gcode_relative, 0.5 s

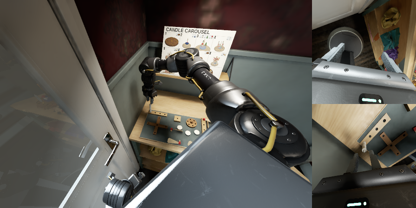R 609 -381 152, 0 0 -100, -100 -7 0, 32. L 253 -19 60, 13 -22 -97, 7 -97 23, 110. Base. Head -38 47. Camera 113 -50 748, 54 -42 -73, -62 -79 0

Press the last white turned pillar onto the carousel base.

T1 G91 G1 X-0.2 Y-1.1 Z-30.8
